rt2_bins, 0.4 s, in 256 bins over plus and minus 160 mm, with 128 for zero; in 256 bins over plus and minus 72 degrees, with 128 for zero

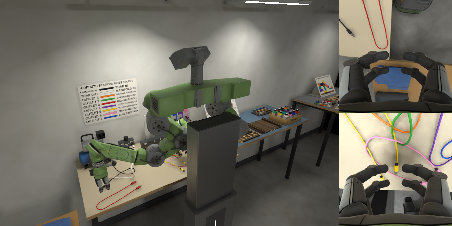R 364 -119 87, 0 -1 -100, 8 -100 1, 25, tips 18 -21 131, 18 20 130, -18 21 130, -18 -21 131. L 182 502 192, 0 0 -100, -100 -7 0, 26, tips 18 21 131, 18 -21 131, -18 -21 130, -18 21 131. Base. Camera -752 576 982, 81 -43 -39, -48 -88 -3

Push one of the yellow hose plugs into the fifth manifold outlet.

0 124 132 98 128 128 128 204 128 128 128 128 128 128 128 128 128 128 128 128 128 127 129 128 128 128 203 128 128 128 128 128 128 128 128 128 128 128 128 128 128 128
